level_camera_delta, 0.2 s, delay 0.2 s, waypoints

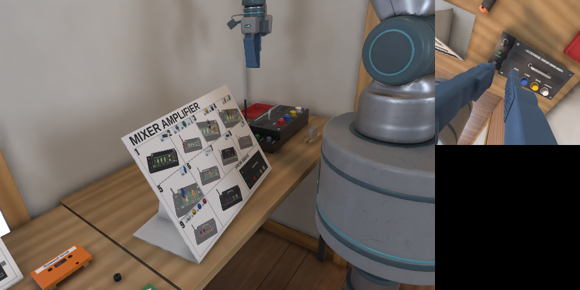R 112 186 1000, 0 100 0, 42 0 91, 20. Base. Camera 1282, -3 43 90, 100 7 0

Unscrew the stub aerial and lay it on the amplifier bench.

R472500501500511500500 B500499501
